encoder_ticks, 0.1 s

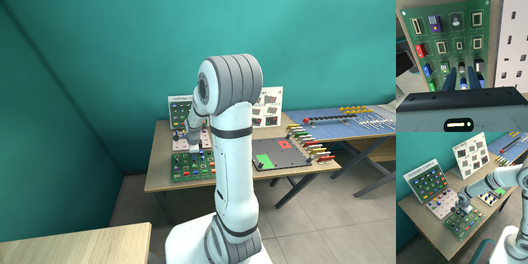R joints -2 18 127 0 35 -78, 463 14 866, 0 0 -100, 98 -18 0, 24. Torso joints 431. Camera 4 126 1470, 71 -21 -67, -29 -96 0
2026,2252,3493,2049,2445,1166,24,431

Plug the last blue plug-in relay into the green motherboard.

2024,2279,3433,2048,2478,1305,30,431
